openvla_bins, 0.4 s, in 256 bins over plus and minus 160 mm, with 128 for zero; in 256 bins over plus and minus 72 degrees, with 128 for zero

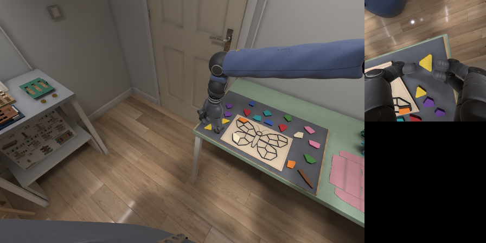R 146 22 892, 0 66 75, -54 -63 56, 37, tips 0 -31 159, 15 29 160, -15 29 160. Camera 714, 0 -66 -75

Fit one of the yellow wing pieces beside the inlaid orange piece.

126 128 129 128 129 129 62 128 128 128 128 128 128 128 128 128
